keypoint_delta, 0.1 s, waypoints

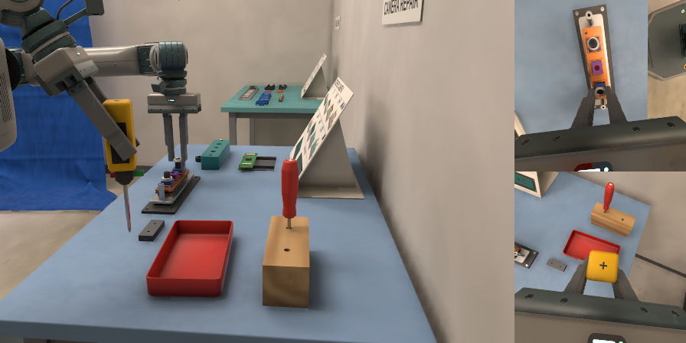R -205 170 688, 51 85 9, 16 0 -99, 42. L -213 312 1150, 0 100 0, -99 0 10, 23. Camera 402, 0 30 96, 100 0 0

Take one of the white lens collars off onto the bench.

R500499499500500492498500512 L508474518521500498475500503
